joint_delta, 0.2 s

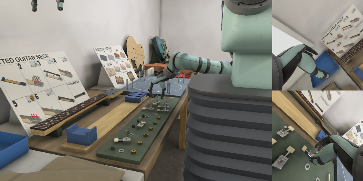R joints -11 31 -16 126 31 -85 58, 336 -265 38, 0 0 -100, 100 -9 0, 34, tips 13 16 104, 18 62 105, 3 63 105. L joints 81 75 -56 107 103 -94 80, 508 254 400, 0 0 -100, -100 0 0, 47, tips 13 2 104, 12 -80 105, 5 -36 62. Torso joints 385. Base. Camera 77 774 329, 32 -92 -24, -94 -33 0

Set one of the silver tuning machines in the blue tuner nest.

R499499498499497503499501t499500500i500500500m500500500 L500500500500500500500499t500500500i500501500m500500500 B500500500
